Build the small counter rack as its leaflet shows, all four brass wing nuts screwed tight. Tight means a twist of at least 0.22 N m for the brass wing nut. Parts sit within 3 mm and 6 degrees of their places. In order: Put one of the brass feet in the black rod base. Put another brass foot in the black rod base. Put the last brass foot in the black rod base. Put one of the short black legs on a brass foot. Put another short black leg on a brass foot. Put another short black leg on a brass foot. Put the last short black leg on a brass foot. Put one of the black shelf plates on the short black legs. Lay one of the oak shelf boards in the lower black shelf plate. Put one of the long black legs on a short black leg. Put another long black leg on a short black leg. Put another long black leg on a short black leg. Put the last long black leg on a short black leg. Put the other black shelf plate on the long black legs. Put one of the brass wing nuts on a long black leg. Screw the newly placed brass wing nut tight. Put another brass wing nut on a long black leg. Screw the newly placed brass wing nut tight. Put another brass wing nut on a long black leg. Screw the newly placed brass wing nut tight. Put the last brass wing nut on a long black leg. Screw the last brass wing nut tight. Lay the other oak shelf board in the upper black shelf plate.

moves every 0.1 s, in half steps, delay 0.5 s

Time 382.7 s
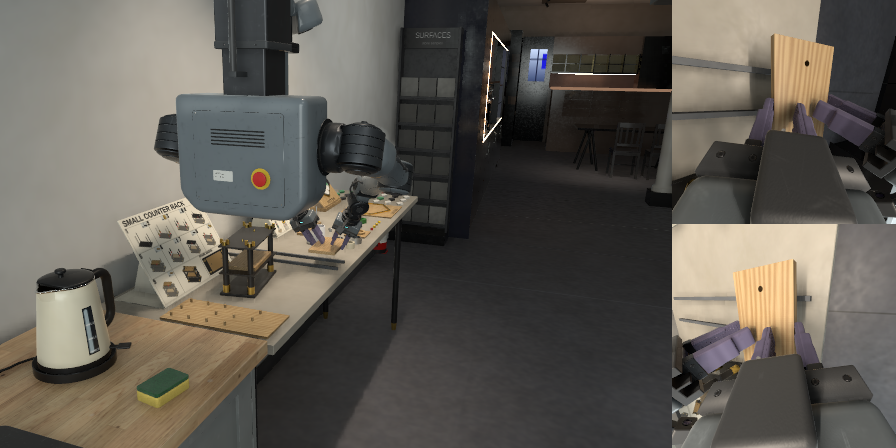C516 R506653734468585543592539491031e552572636 L489653738549584521584460463031e395574681

R468476499502492510500 L525478487
L527488488499504491500
L526492489
hold
hold
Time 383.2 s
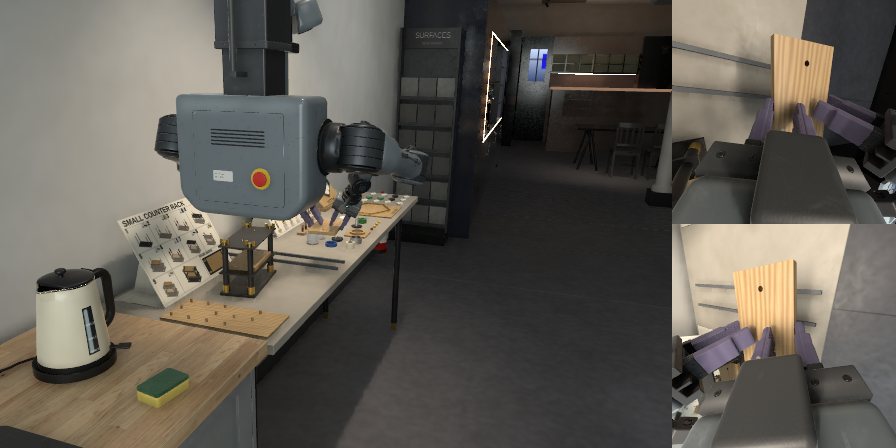C516 R505637730465584540592539497031e558566635 L488637733548584524586460468031e389570682

B496499502
B486496507
B472491513
B459486519
B451483524
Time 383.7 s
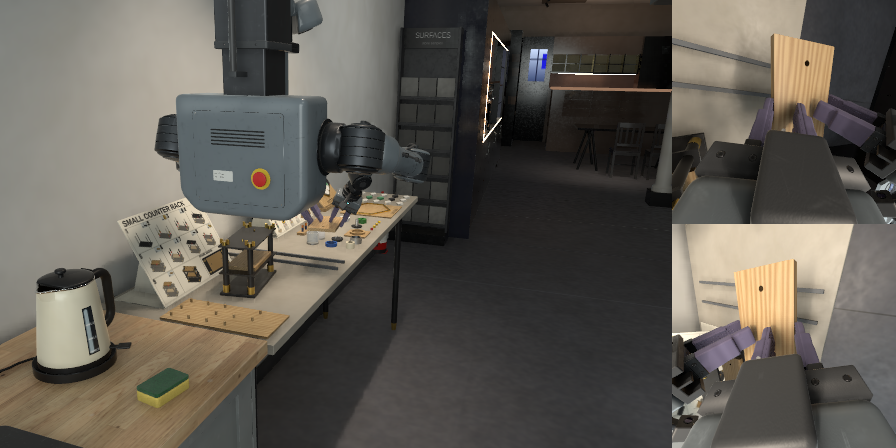C516 R505635730464584540592540499031e558565634 L487635733548584524586460469031e388569682

B447482526
B447483526
B452484524
B461487519
B474491513
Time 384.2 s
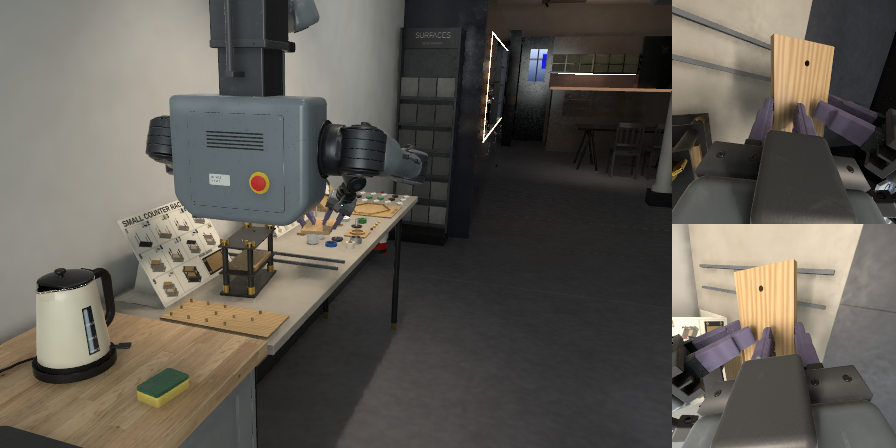C516 R497634718462584538592540503031e556565627 L480635720547584527588460473031e384569668

B489496506
hold
hold
hold
hold
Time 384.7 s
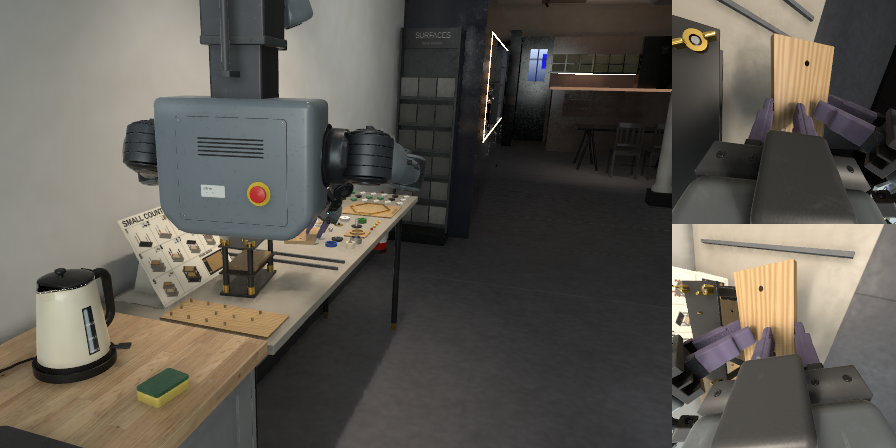C516 R485635693459584535591540511031e551565607 L467635693544584531590460481031e376569632

hold
hold
R462486497 L522486494
R445468496501498507500 L505468493499506491500
R428450495501500507500 L483450493500508489500
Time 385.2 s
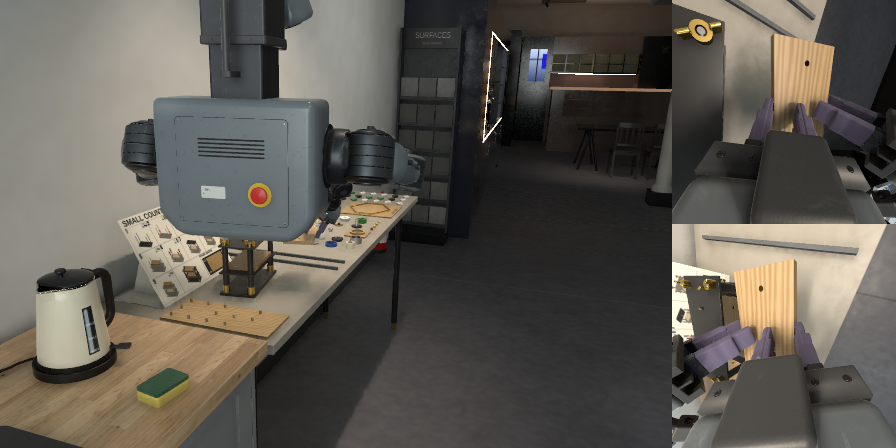C516 R484635692459584534591540512031e551565605 L467635693544584531590460481031e376569629

R414442494502500510500 L466442492500510489500
R409446489502500510500 L459448489499510491500
R404456490501502507500 L451458488499512491500
R400466490501504507500 L441470490499512491500
R396478488501504507500 L435484490499512493500
